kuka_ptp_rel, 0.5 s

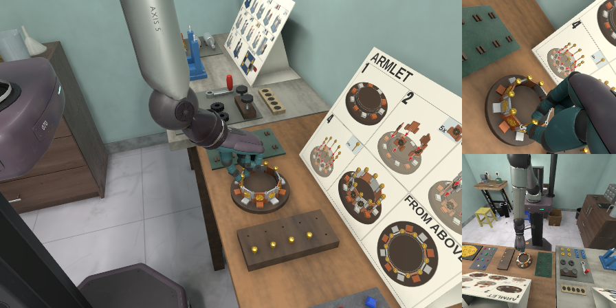R joints 0 53 -11 124 -30 -38 6, 466 -29 74, 3 -10 -99, 95 31 0, 0, tips 16 37 124, 16 56 125, 7 45 63, -10 42 56, -22 42 51. Torso joints 809. Base. Camera 357 -486 525, 15 75 -64, 97 -24 -7

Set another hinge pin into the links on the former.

PTP_REL {A1 -0.07, A2 0.46, A3 -0.01, A4 -0.12, A5 0.28, A6 -0.30, A7 -0.18}
